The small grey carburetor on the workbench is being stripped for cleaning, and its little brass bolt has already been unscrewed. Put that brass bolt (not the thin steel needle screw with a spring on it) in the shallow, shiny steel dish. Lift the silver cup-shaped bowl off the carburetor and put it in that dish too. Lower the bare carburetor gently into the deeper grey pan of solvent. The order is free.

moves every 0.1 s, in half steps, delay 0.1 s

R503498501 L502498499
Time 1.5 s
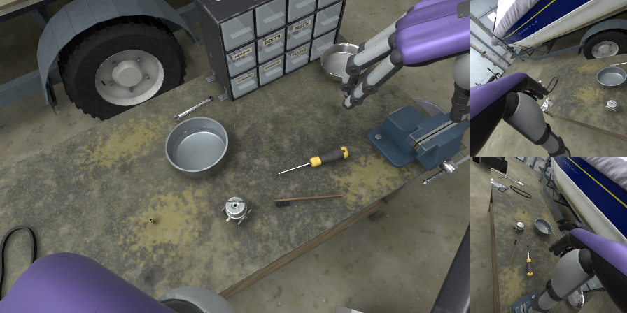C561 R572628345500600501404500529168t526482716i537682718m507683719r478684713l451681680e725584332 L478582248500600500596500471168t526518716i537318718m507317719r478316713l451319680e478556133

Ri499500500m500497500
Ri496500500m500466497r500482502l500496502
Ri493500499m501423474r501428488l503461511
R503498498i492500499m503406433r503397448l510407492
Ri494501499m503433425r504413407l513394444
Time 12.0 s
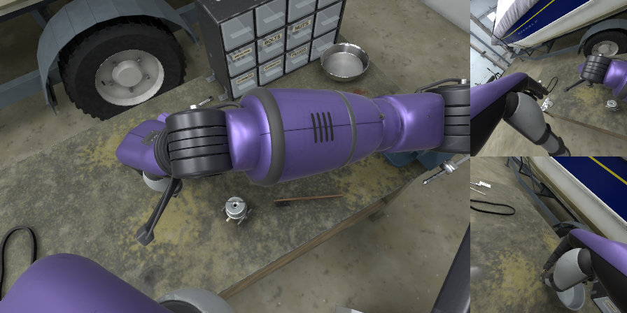C561 R448659323496600500424497564000t527564717i528598719m511577624r483571610l463569599e595618329 L478582248500600500596500471168t526518716i537318718m507317719r478316713l451319680e478556133

R599502562500530493500
R598498560500530493500
R597498561499530491500e530498515
R595496562499530491500
R596498564499532491500
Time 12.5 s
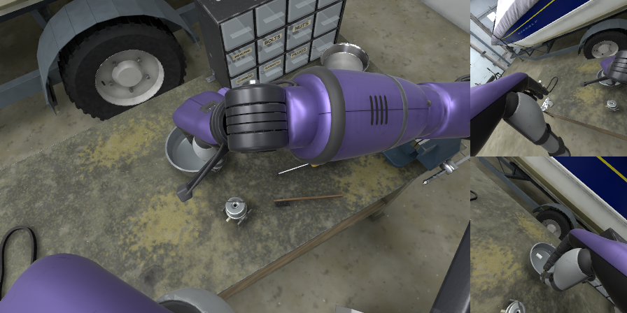C561 R474659340496600500444498583000t527564717i528598719m511577624r483571610l463569599e614621334 L478582248500600500596500471168t526518716i537318718m507317719r478316713l451319680e478556133

R597500561500532493500
R597500561502530492500
R598502563502530492500e526496513
R598502563500532493500
R599504562500532493500
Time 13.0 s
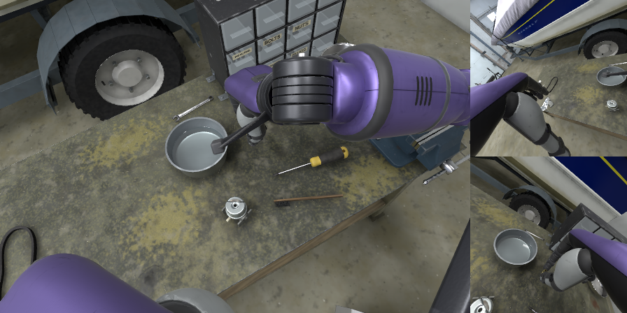C561 R499659356496600500469499595000t527564717i528598719m511577624r483571610l463569599e630621338 L478582248500600500596500471168t526518716i537318718m507317719r478316713l451319680e478557133

R598502560500530493500
R598502560500532493500e523494507
R597498559500532493500
R597498559500532493500
R599500558500532493500
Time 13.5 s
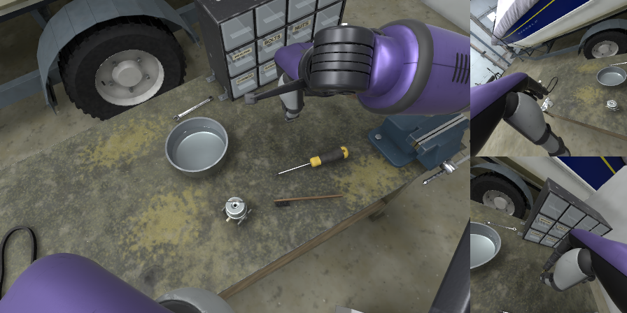C561 R524659372497600499497501600000t527564717i528598719m511577624r483571610l463569599e646621339 L478582248500600500596500471168t526518716i537318718m507317719r478316713l451319680e478556133

R598502560503532494500e522494506
R598504563503532494500
R595504567501532495500
R592506569500532493500
R588510574501534495500e501494506
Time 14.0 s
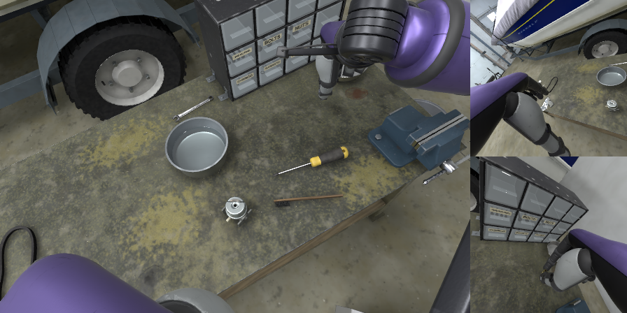C561 R548659390497600499524502597000t527564717i528598719m511577624r483571610l463569599e660620338 L478582248500600500596500471168t526518716i537318718m507317719r478316713l451319680e478557133

R582516577503532494500
R583518581503528494500
R575520584503522494500
R569524585504520495500e496488514
R557528580505518497500
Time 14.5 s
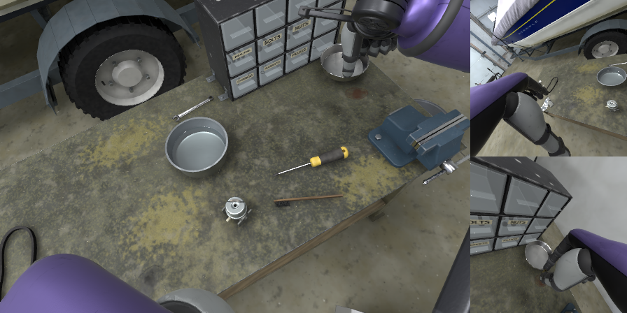C561 R568665411499600498546502589000t527564717i528598719m511577624r483571610l463569599e666618339 L478582248500600500596500471168t526518716i537318718m507317719r478316713l451319680e478556133

R547526572505516497500
R536520553505512497500
R525512539506508499500e482494513
R515504521506504499500
R508500509
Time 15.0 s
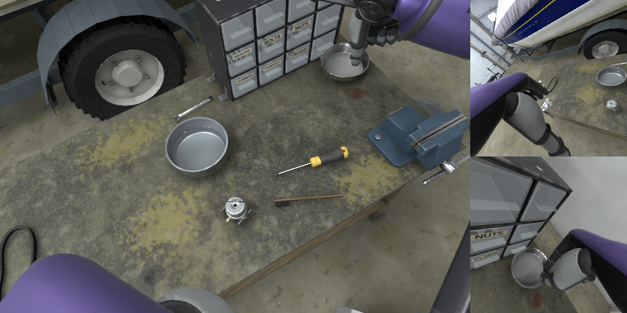C561 R576670425499600498554502584000t527564717i528598719m511577624r483571610l463569599e667616341 L478582248500600500596500471168t526518716i537318718m507317719r478316713l451319680e478557133

hold
hold
hold
hold
hold
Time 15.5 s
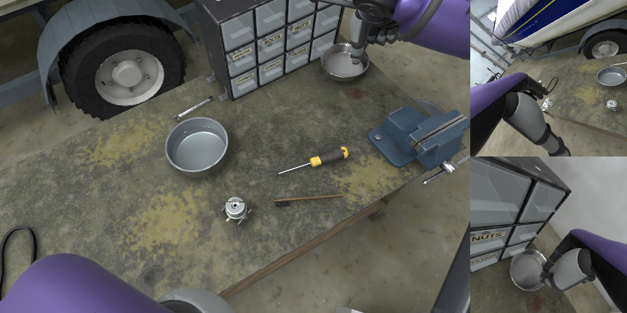C561 R576670425500600500554500584000t527564717i528598719m511577624r483571610l463569599e667616341 L478582248500600500596500471168t526518716i537318718m507317719r478316713l451319680e478556133

R503500498
hold
hold
hold
R501518502500502500500
